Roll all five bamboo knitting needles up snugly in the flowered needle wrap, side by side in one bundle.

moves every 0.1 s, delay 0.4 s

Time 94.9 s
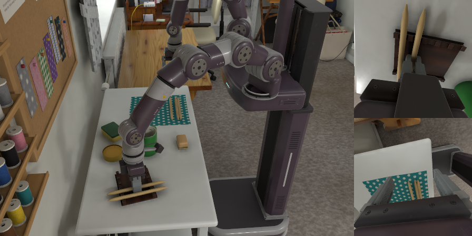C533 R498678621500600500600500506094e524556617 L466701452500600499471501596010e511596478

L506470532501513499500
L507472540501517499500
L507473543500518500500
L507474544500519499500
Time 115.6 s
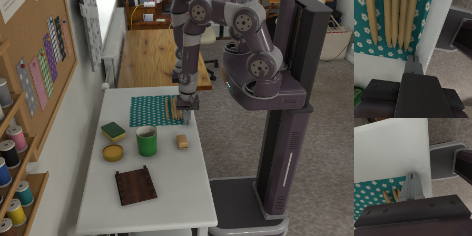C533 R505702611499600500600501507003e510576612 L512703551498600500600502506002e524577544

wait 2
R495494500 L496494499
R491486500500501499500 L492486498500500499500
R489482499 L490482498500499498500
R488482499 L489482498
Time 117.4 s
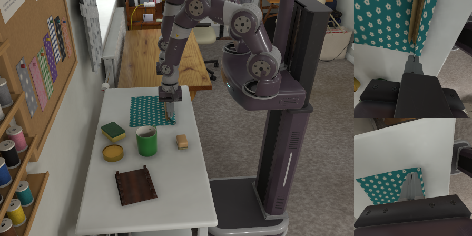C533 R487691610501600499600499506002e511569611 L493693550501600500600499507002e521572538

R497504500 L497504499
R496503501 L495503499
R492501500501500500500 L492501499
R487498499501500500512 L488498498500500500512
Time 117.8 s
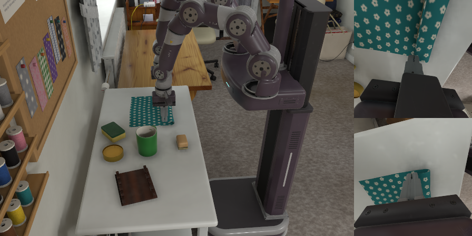C533 R481696610500600500600500506002e507575610 L488697549501600500600499507002e516577538

R480490498 L481490498
R474484498 L474483497
R465486497 L465485497
R457492496 L457491496
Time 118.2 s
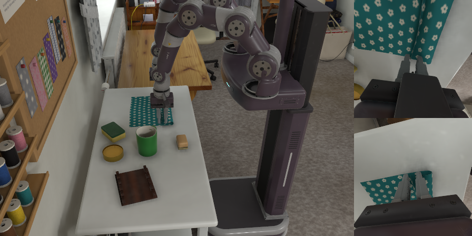C533 R478698610500600500600500506018e505577610 L485699549500600500600500507018e515579537

R453496496 L453495496
R454498496 L454498496
R464504497 L464504497
R475509498 L475509497
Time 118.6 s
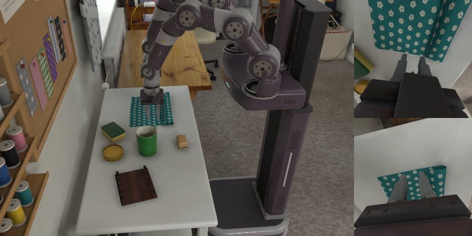C533 R467693609500600500600500506030e504577610 L473694548500600501600500507030e512580535

R488508499 L488507498
hold
L501500500
hold
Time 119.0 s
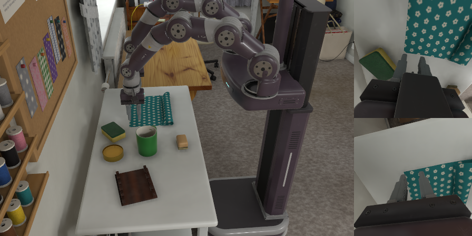C533 R449692608501600500600499506030e497587609 L456694548501600501600499506030e505590533

R501500499500500500492 L501501500500500500492
R501507498500500498500 L501507501499501499500
R502513496500500497500 L502514502499501497500
R502512497 L502514501
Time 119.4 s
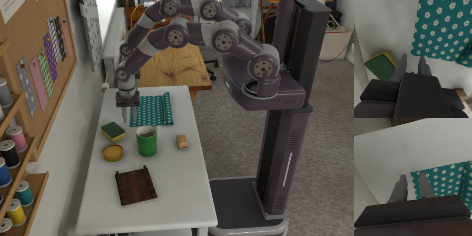C533 R445695608500600500600500506030e495591609 L451696547501600501600499507030e503594533

R502506499 L502509500
L502504499
R502499500 L502502499
R501500499 L501501499
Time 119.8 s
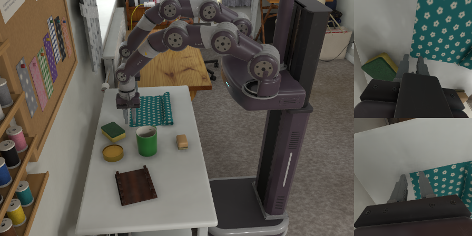C533 R445697607502600500600498506030e494594609 L451699548502600500600498506022e502598534

R501502499 L501502500
R501502500 L500502500
R501501500 L501502500
R501501500 L501502499
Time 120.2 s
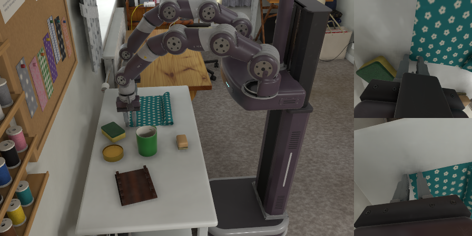C533 R445700607503600500600497506022e494595609 L451702548503600500600497506022e502600534

R502502499 L502502499
R504502500 L504502500
R506502500500499501489 L507502500500500501489
R507502500 L508502500500500502500
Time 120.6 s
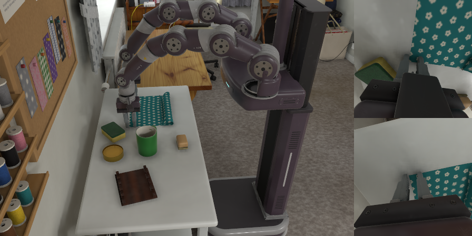C533 R445701607503600500600497506022e494596609 L451704548503600500600497506022e501601534

R507502500500500501494 L507502500500500502495
R505502501500500501495 L506502499500500500495
R503502501
L503503498
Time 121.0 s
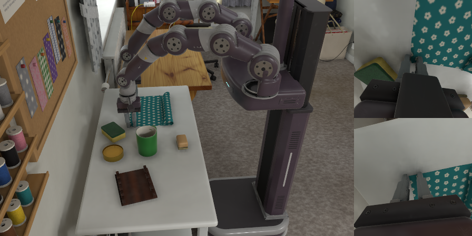C533 R446702607502600500600498507012e494596609 L452704548503600500600497506010e502600534

hold
R503502500
hold
R503500500 L504500498
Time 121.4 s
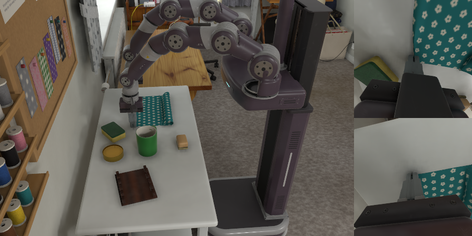C533 R447702607500600500600500507003e495594609 L454704548501600500600499506002e503598534

R509489501 L510489498500500500500
R516475501 L516475499500500501500
R525464502 L525463501
R533461502 L534460501
R538460503 L539461502
R540461503 L541462502
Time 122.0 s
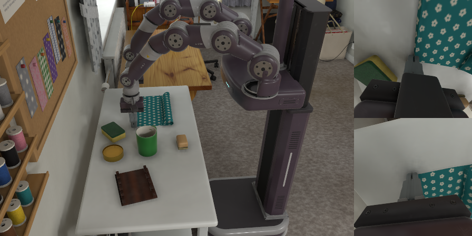C533 R449701607501600500600499507002e496592609 L455702548501600500600499506002e503596534

R540464503 L540464502
R536468502 L537468502
R530475502 L530476501
R523482501 L524483501
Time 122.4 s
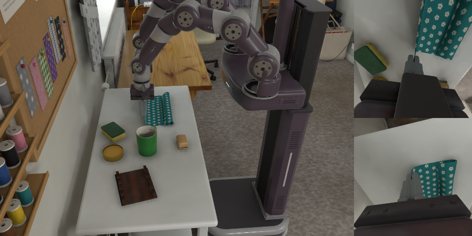C533 R461685608500600500600500507002e505574609 L468687548499600500600501506002e513577534

R520487501 L521488501
R521490502 L522490501
R529494502 L530494501
R538500502 L538500502
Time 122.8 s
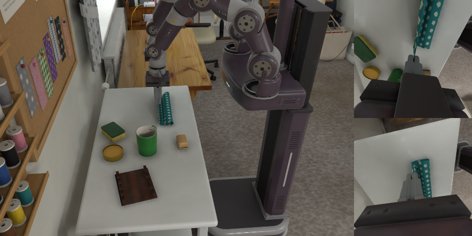C533 R475673609500600500600500507002e518559610 L481674549499600500600501506002e525562533

R543509503500500500500 L542510503
R543518503 L542520503
R537528502 L537530503
R529536502 L530537502
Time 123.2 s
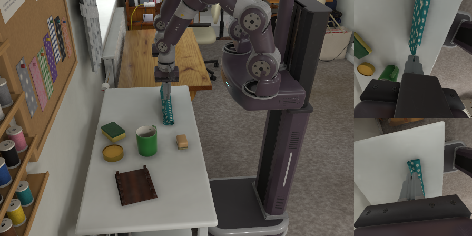C533 R484668610500600500600500507002e525553610 L491669549500600500600500506002e533556533

R518540501 L518541501
R509541500 L509542501
R505538499 L504539500
R503531500 L503532500
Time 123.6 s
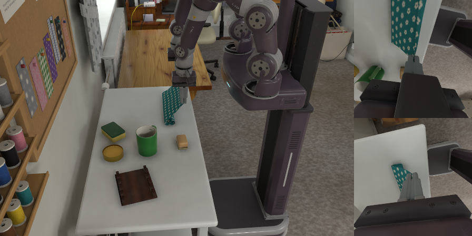C533 R502674611500600500600500507002e528554611 L508675550500600500600500506002e537557536

R506519500 L506521500
R509509500500500501516 L509510500501501501516
R510503500 L510504500
R511502500 L511503500500500500500
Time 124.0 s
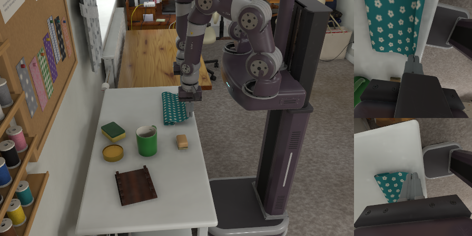C533 R508692612501600500600499507002e517567612 L514693551500600499600500506002e529569542

R513500501 L513501501
R515497501 L515497501e512498502
R507484500 L508485500
R494473499501500500540e523476497 L495473498500500500540
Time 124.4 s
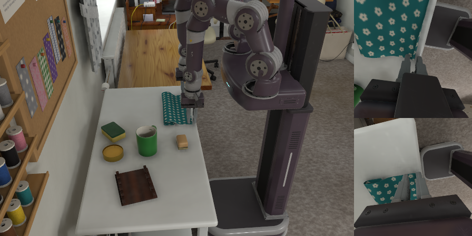C533 R510699612500600500600500507019e515573612 L517701551500600500600500505016e527574544

R475476498501500500540e505480497 L476476496500500500540e504485493
R460486497500500499540e487492497 L460487495500500500522e498496492
R451494497500500499516e490498499 L451493494e481503488
R452497498e487506497 L451496494e487502494
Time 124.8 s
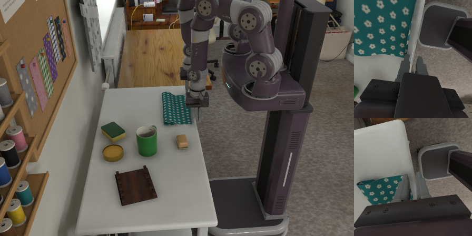C533 R515697612500600500600500507018e519571612 L522699551500600500600500505018e532572544

R462501498e490502499 L461501495e481510494
R474507498e485513498 L472506496
R487506499e490510499 L487506497
Re496504499 L496502499
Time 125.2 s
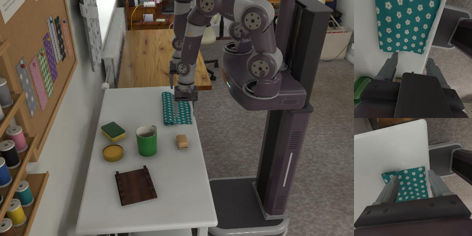C533 R500690611501600500600499507070e518566611 L507692550500600500600500505070e529569539

hold
R501499499
L500500499
R499506500 L499506500
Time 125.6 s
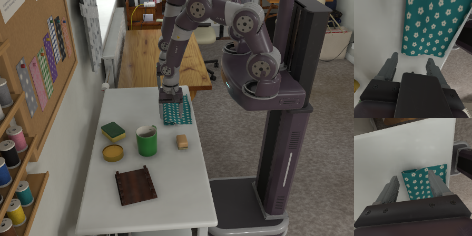C533 R488692611501600500600499507070e513570611 L495693549501600500600499505070e522573537

R498513501 L497513500
R498516501501500501500 L497516501
R499514500501500501474 L498514501500500500474
R500508499 L500508500
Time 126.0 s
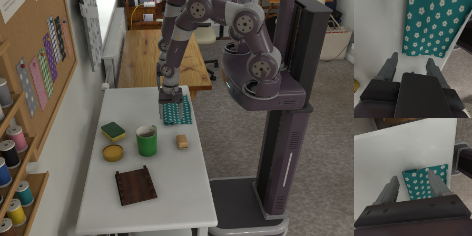C533 R488692611501600500600499507070e513570611 L494694549500600500600500505070e522573537

R501503499500500501469 L500503500500500501470
hold
R501499499500500500491 L501499500500500500490
R500499500500500500491 L501499500500500500490
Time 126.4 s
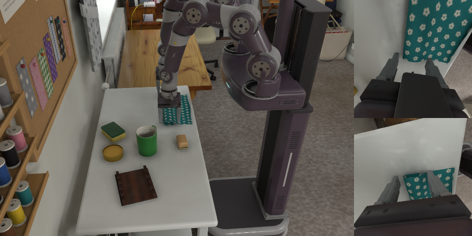C533 R487699611500600501600500507050e509576611 L493700549501600500600499505049e519578538

R500499500500500500495 L501500499500500500495
R501499500 L501499499500500500495
L501499499
hold
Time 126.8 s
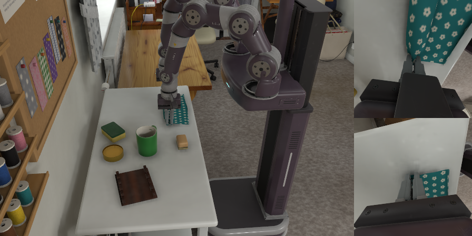C533 R487699611500600501600500507008e509576611 L493701549500600500600500505008e519579538

hold
hold
L501499499500500500490
hold
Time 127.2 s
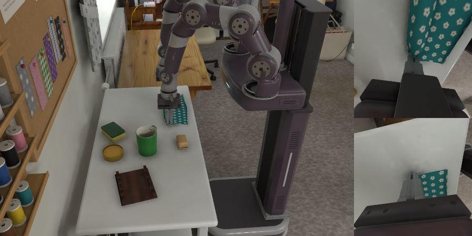C533 R487699611500600500600500507003e509576611 L493701549500600500600500505003e519579538

hold
R499489500 L500489499
R497478501 L497479499
R494470501 L494472498
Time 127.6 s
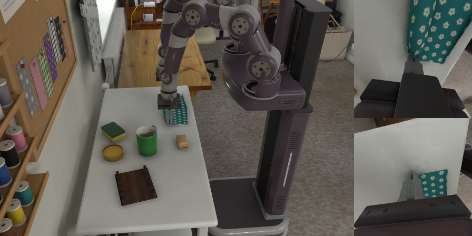C533 R487699611500600500600500507003e509576611 L493701549500600500600500505003e519579538

R491469500500499500500 L491469498
R485466499 L486465497
R480466499 L481465497
R476474498 L477474497
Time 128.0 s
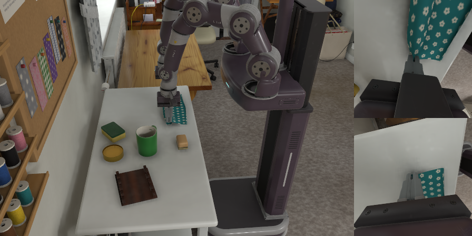C533 R486695611500600500600500507003e511573611 L492697549500600500600500505003e520576537

R476487498 L477487497
R492507500 L492508498
R511522502 L511524500
R523526502 L523527501
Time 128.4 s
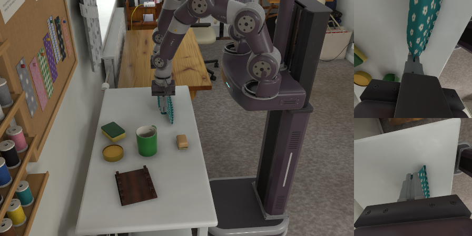C533 R480681611499600500600501508003e516564611 L486683549500600500600500505003e523568534

R527522502 L527522502
R527518502 L527519502
R526516502 L526517501
R524514502 L525515501
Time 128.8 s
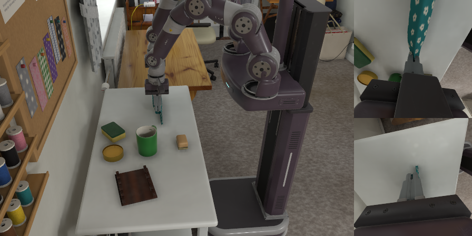C533 R476683611500600500600500508003e513567611 L482684548501600500600499505003e521570534

R520511501500500499500 L521512501500500499500
R509507500500500494500 L510508500501500494500
R498504500501500488500 L498506498501500488500
R490504500502500485500 L490506498501500485500
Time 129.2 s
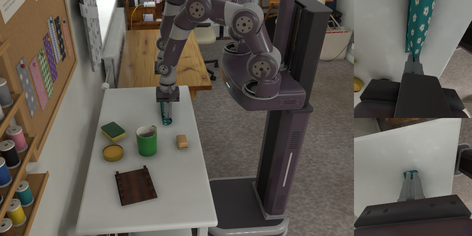C533 R487692612499600500600501508003e513570611 L493693549500600500600500505003e522573537

R487506499502500484500 L488507498501500485500
R488506499502500485500 L489507498501500486500
R489506499502500487500 L490507498501499487500
R490506499501500491500 L490507498501500490500
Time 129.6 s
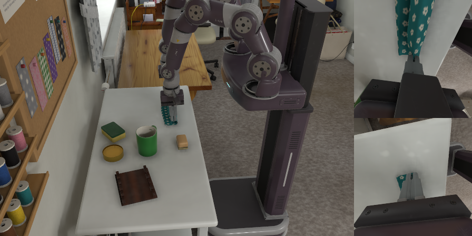C533 R491695612508600500599492508003e510573612 L497697549509600500599491505003e519576537

R492505499501500494500 L492506498500500493500
R495502500 L496504499
hold
hold
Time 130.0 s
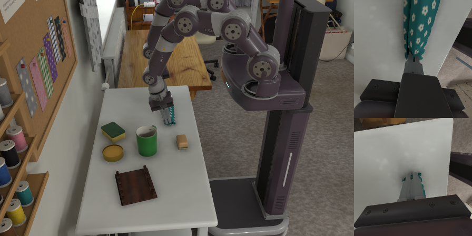C533 R485698611530595502595470507003e502583610 L491700549530595502595470506003e511586536

hold
R501500500500500500500
hold
hold
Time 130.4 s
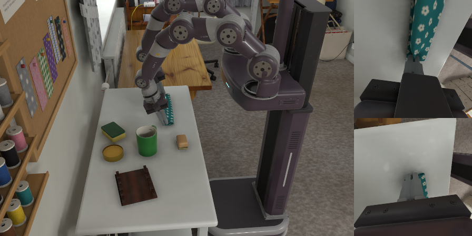C533 R483700611535593503593464507003e499588610 L489701549536593502593464505003e508591536

hold
R501499501501500500511 L501500498500500500511
R500498502 L501500497
R500498503 L501499496
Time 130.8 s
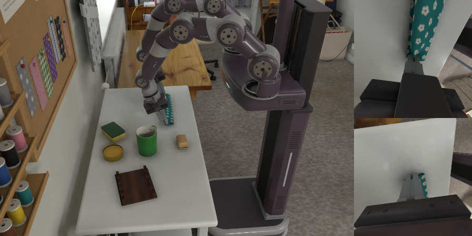C533 R483700611536593502593464507003e499588610 L489701549536593502593464505003e508591536

R500497505 L502497495
R501494510500500501500 L503495489
R501489515499500502500 L504491484500500502500
R503479514499500508500 L505479485499500508500
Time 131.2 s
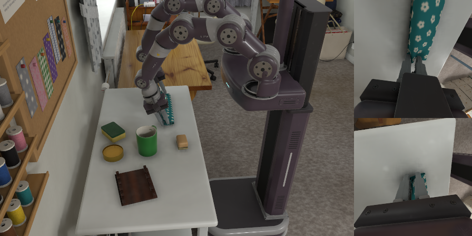C533 R482700612536593503593464507014e499588610 L489701549536593502593464505014e508591535

R505468511499500514540 L507467488499500514540
R508460508499500517540 L510460492499500517540
R508458507499500518540 L510458493498500518540
R506463506499500515540 L508463495498500515540
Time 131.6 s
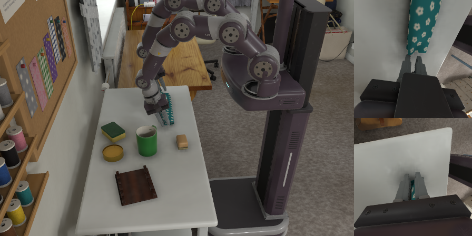C533 R482697617533594502594467507014e500585613 L489698544533594502594467506014e508588532

R504470505499500512532 L505470496499500512500
R502484502 L502483497499501507500
R501495500500500502500
hold
